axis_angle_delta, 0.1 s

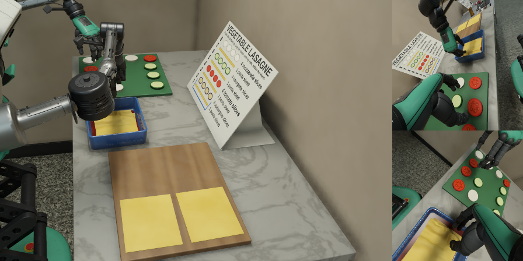R 445 143 88, -3 -43 -90, 6 90 -43, 26, tips 10 17 124, 21 57 126, 4 58 127, -10 43 56, -22 42 51. L 395 386 122, 0 -1 -100, -57 82 -1, 61, tips 15 -8 124, 24 -85 125, 6 -85 125, -10 -40 66, -21 -40 59. Base. Camera 317 -1045 771, 28 77 -57, 95 -30 6

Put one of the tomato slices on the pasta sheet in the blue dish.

right position: -0.1 0.1 0.1; rotation: 0.99 0.15 0.03 0.7; gripper: 2.6; thumb: 0.0 0.0 0.0; index: 0.0 0.1 0.0; middle: 0.0 0.0 -0.1; ring: 0.0 0.0 0.0; little: 0.1 -0.1 0.0
left position: 0.0 0.0 0.0; gripper: 6.2; thumb: 0.0 0.1 0.0; index: 0.0 0.0 0.0; middle: 0.0 0.0 0.0; ring: 0.0 0.0 0.0; little: -0.1 0.0 -0.1
base: 0.0 0.0 0.0
